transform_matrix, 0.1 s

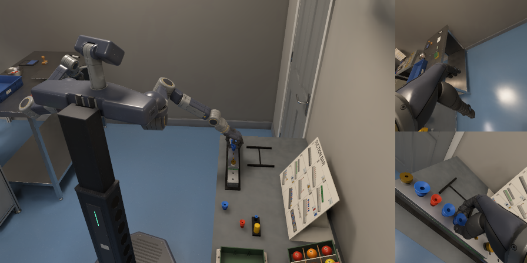R 490 -469 938, 2 1 -100, 40 -92 0, 22, tips 14 27 124, 24 64 125, 6 65 125, -10 43 56, -22 41 51. L 426 450 1185, 0 0 -100, -82 -57 0, 96, tips 15 12 123, 21 -106 124, 4 -106 125, -13 -107 122, -28 -104 102. Base. Camera -927 -802 2023, 77 30 -56, 35 -94 -2
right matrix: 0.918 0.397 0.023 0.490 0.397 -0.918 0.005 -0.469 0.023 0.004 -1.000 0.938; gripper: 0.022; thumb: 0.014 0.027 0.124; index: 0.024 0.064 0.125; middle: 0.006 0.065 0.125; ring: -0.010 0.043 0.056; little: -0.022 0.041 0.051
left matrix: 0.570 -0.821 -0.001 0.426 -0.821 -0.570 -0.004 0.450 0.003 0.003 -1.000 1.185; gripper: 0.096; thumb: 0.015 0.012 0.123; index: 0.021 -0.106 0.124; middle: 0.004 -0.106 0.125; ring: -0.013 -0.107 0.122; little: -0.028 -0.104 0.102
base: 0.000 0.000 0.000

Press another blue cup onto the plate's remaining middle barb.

right matrix: 0.918 0.396 0.025 0.490 0.396 -0.918 0.005 -0.469 0.024 0.005 -1.000 0.941; gripper: 0.008; thumb: 0.014 0.033 0.124; index: 0.024 0.061 0.125; middle: 0.006 0.062 0.124
left matrix: 0.570 -0.822 0.001 0.426 -0.822 -0.570 -0.005 0.450 0.004 0.002 -1.000 1.184
